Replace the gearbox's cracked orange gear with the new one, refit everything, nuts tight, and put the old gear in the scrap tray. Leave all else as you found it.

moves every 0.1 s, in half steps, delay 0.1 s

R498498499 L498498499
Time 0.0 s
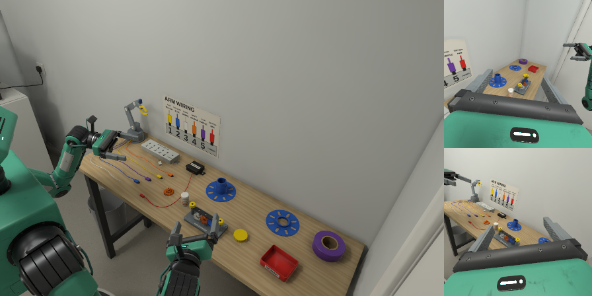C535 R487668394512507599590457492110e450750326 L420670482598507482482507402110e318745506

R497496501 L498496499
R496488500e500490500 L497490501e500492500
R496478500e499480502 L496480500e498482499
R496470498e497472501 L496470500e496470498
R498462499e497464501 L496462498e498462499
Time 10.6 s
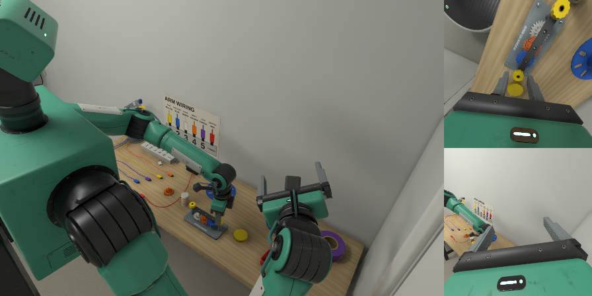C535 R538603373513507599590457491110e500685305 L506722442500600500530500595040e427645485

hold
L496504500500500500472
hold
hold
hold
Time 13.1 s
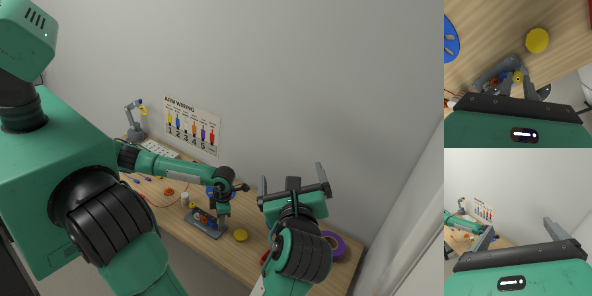C535 R538603373513507599590457491110e500685305 L507725442501600500526500403024e416673468

L496498500500376500500e504496500
L496498500500376500500e502500496
L496498500500384500500e504500497
L496498498500426500500
L496498498500470500500
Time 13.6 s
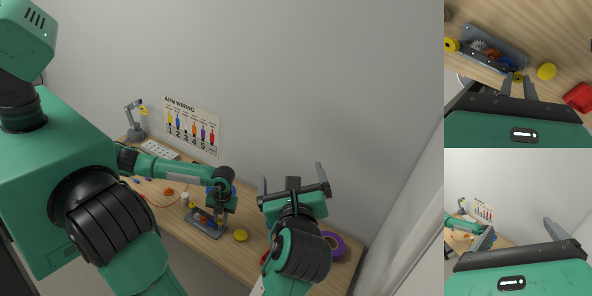C535 R538603373513507599590457491110e500685305 L507725442501600500598499479024e416674466

hold
hold
L496498498500502500514
L496498498500502500509
hold
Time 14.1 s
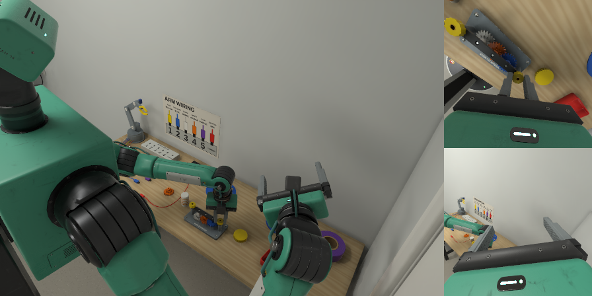C535 R538603373513507599590457491110e500685305 L507725442500600500600500493031e416674466

L497498501500500500500
L497498501500508500500
L498498499500550500500
L498498499500596500500
L497498501500620500500
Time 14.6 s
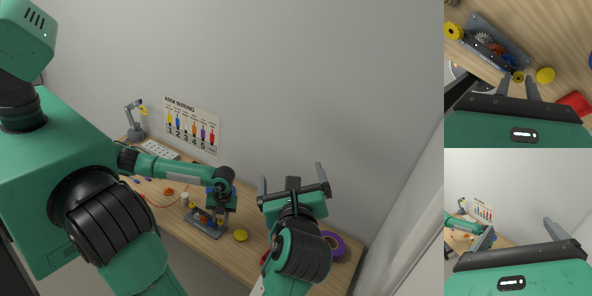C535 R538603373513507599590457491110e500685305 L507725442500600500598500478033e417673467

L497498501498622499500
L497496501498624499500
L497496501498624499500
L497496501498624499500
L498498499500624500500e514470517
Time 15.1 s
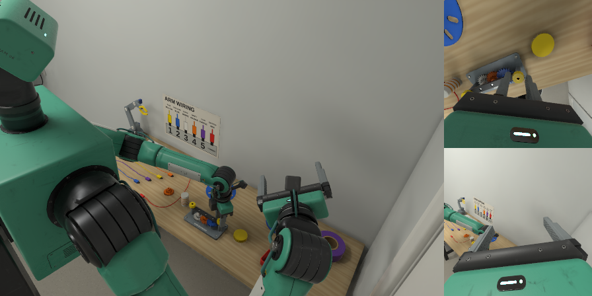C535 R538603373513507599590457491110e500685305 L507725442500600500525500403033e420663476

L498498499500624500500
L498498499498624499500
L497496501498624499500
L497498501500624500500
L497498501500624500500
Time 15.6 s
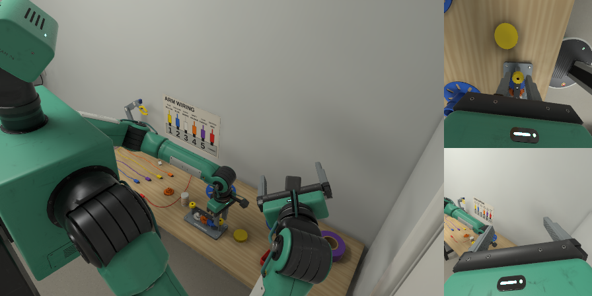C535 R538603373513507599590457491110e500685305 L507725442500600500424500435033e423655481

L497498501500624500500e512476507
L498496499500624500500
L496498500500618500500
L498496499497582501500
L497498501499542502479
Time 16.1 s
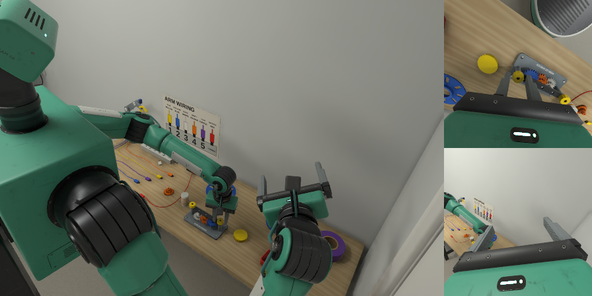C535 R538603373513507599590457491110e501685305 L507725442501600500408500539033e426647484

L498498499500516500500
hold
hold
hold
hold
L496498500500450500500
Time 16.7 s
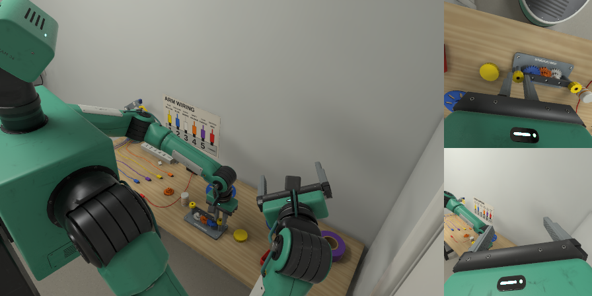C535 R538603373513507599590457491110e501685305 L507725442500600500417500556024e427646484

L496498500500400500500
L496498498500378500500e488532489
L496498498500376500500
L498498499500374500500
L498498499500374500500
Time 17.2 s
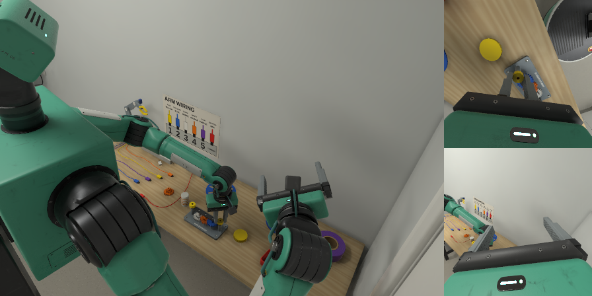C535 R538603373513507599590457491110e501685305 L507725442500600500404500471024e425651483

L498498499500376500500
L498498499500374500500e488536480
L498498499500374500500
L498498499501374498500
L500498500501376498500
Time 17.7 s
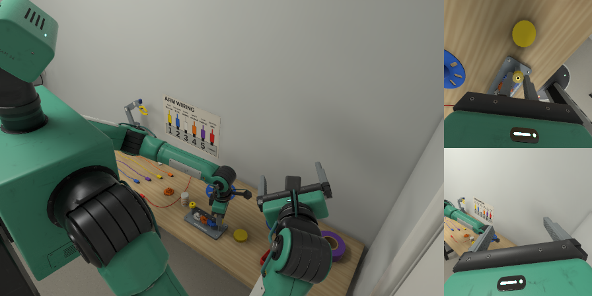C535 R538603373513507599590457491110e501685305 L507724442500600499486499401024e422659479

L499498502500376500500
L499498502500376500500e490538467
L499498502502376501500
L499498502502376501500
L499498502502374501500
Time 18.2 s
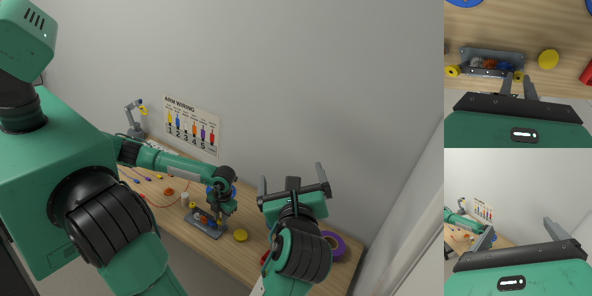C535 R538603373513507599590457491110e501685305 L507724442500600499583500444024e418668472

L499498502502374501500
L499498502502384501500e498514478
L499498502500426500500
L496498503500470500500
hold
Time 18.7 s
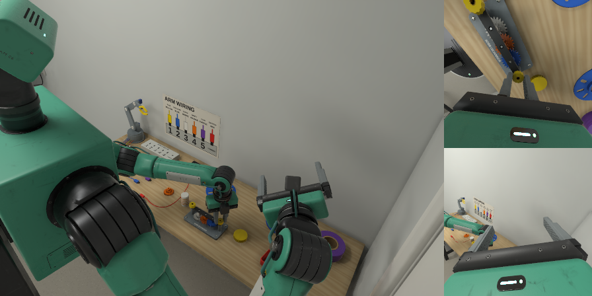C535 R538603373513507599590457491110e501685305 L507724442500600500596500529024e416674466

hold
L496500503500502500514
L496500503500502500509
L497498501
hold
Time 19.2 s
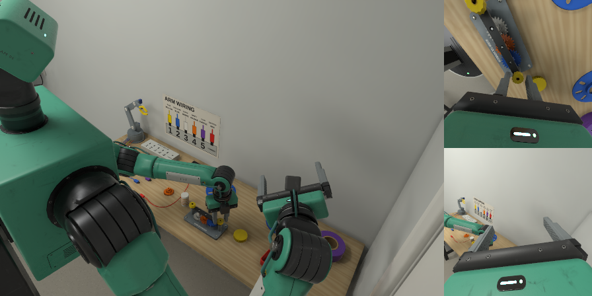C535 R538603373513507599590457491110e501685305 L507725442500600500595500530033e416674466

L498498499500508500500
L498498499500550500500
L497498501500596500500
L497498501500620500500
L496498500500624500500
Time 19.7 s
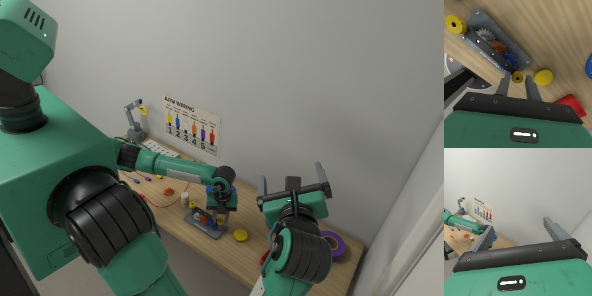C535 R538603373513507599590457491110e500685305 L507725442500600500599500485033e417671469

L497498501498624499500
L497498501498624499500
L498498499500624500500e515468519
L496496498500624500500
L498498499498624499500
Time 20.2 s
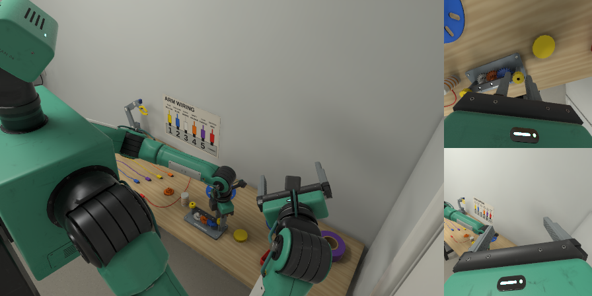C535 R538603373513507599590457491110e500685305 L507725442500600500529500404033e421662477

L497498501498624499500
L497498501500624500500
L497496501500624500500
L496498498500624500500e511474508
L496498498498624499500
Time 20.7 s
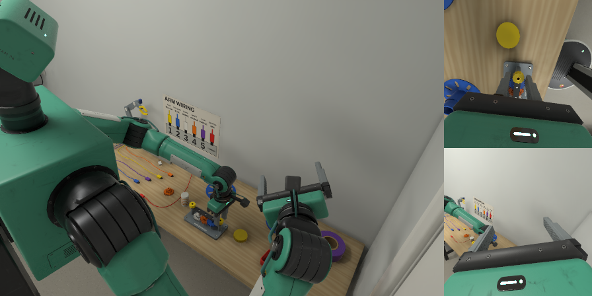C535 R538603373513507599590457491110e501685305 L507725442500600500427500432033e424653482

L497498501498624499500
L497498501500624500500
L498498499500624500500
L498498499500624500500
L497498501500624500500
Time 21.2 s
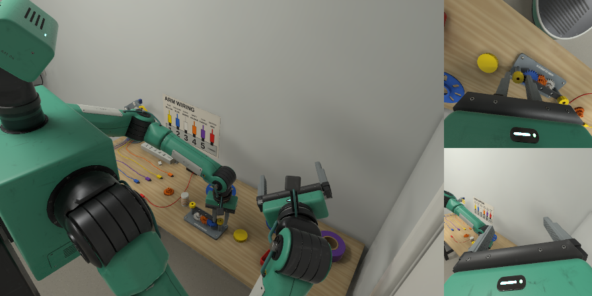C535 R538603373513507599590457491110e500685305 L507725442501600500407501537033e427645484

L496498500500618500500e509484500
L496496498500582500500
L498496499500544500479
hold
L497498501500504500500
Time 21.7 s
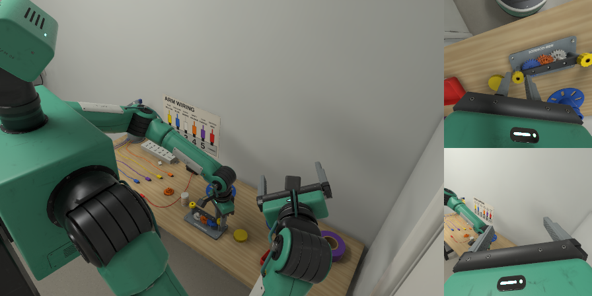C535 R538603373513507599590457491110e500685305 L507725442500600500456500590025e429641485

hold
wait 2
L497498501500450500500
L497498501500400500500
L497498501500376500500
L497498501500376500500
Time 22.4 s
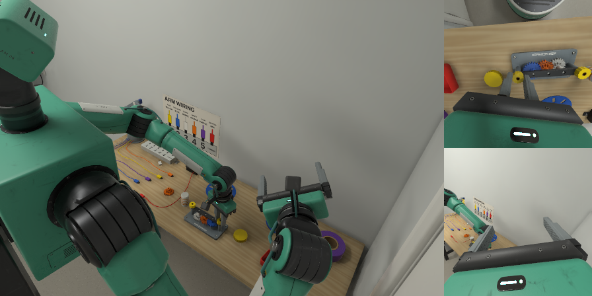C535 R538603373513507599590457491110e500685305 L507725442500600500429500570025e428643485

L497498501500376500500
L497498501500376500500e491532488
L497498501500376500500
L497498501500376500500
L497498501500374500500
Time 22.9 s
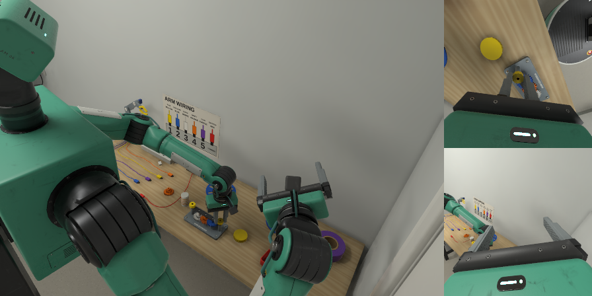C535 R538603373513507599590457491110e500685305 L507725442500600500406500467025e425650483

L497498501500374500500
L497498501500376500500
L498498499500376500500
L498498499500376500500e490538476
L498498499500376500500
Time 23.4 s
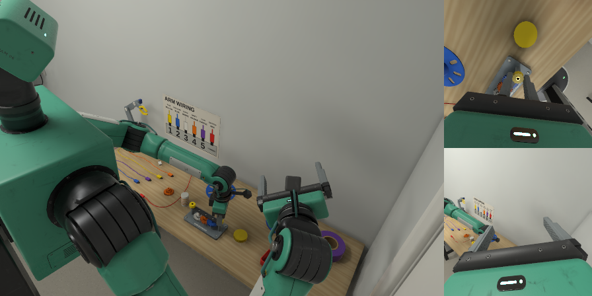C535 R538603373513507599590457491110e500685305 L507724442500600500490500401025e422657480

L498498499500376500500
L498498499500376500500
L498498499500376500500
L498498499500376500500
L498498499500376500500e491536461
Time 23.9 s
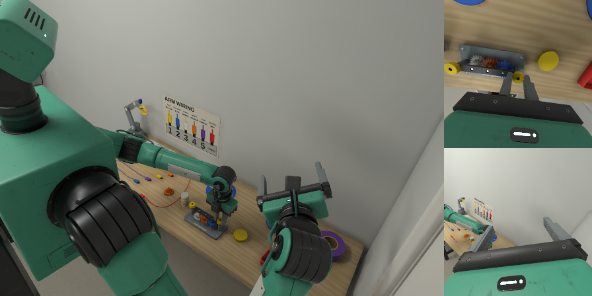C535 R538603373513507599590457491110e501685305 L507724442500600500585500448025e419666474

L498498499500376500500
L498498499500376500500
L498498499500384500500
L498498499500426500500
L498498499500470500500
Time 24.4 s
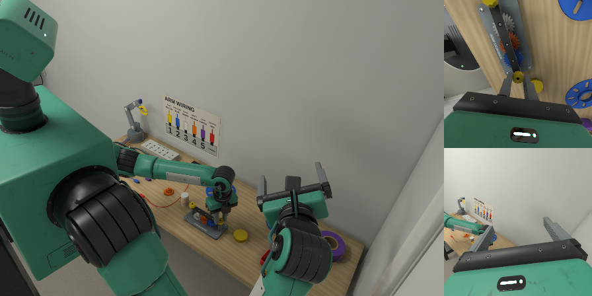C535 R538603373513507599590457491110e500685305 L507724442500600500585500552025e416675464

hold
hold
L498498499500502500515
L498498499500502500508
hold
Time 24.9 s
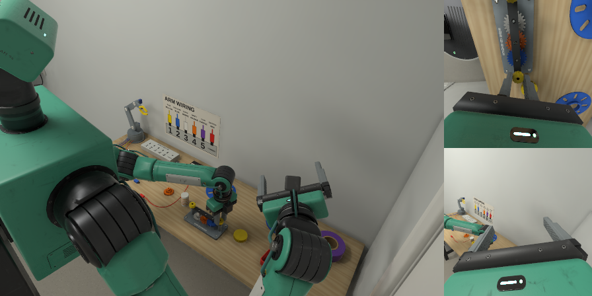C535 R538603373513507599590457491110e500685305 L507724442500600500577500563025e416676463

hold
L497498501500508500500
L497498501500550500500e510472533
L497498501500594500500
L496498503498618499500
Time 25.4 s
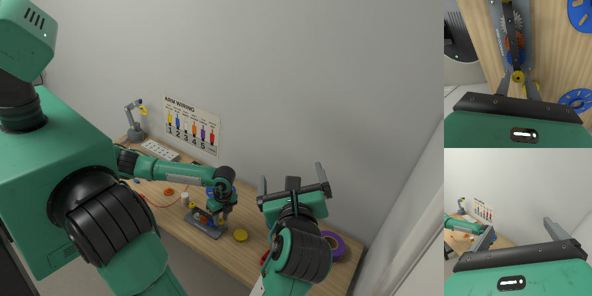C535 R538603373513507599590457491110e500685305 L507724441500600500586500551033e417674466

L497498501498624499500
L498496499498624499500
L497496501500624500500
L497498501500624500500
L497498501498626499500
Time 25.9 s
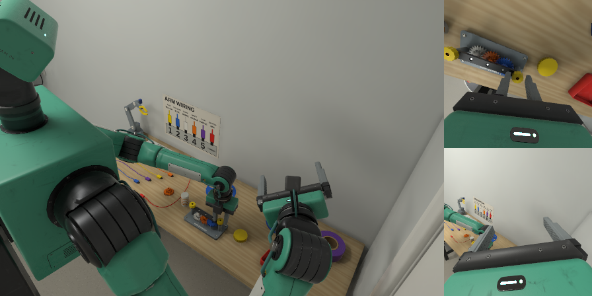C535 R538603373513507599590457491110e500685305 L507724442500600500585500447033e420664476

L497498501498624499500
L496498500500624500500
L496496498500624500500
L498496499498624499500e513474509
L497498501498624499500
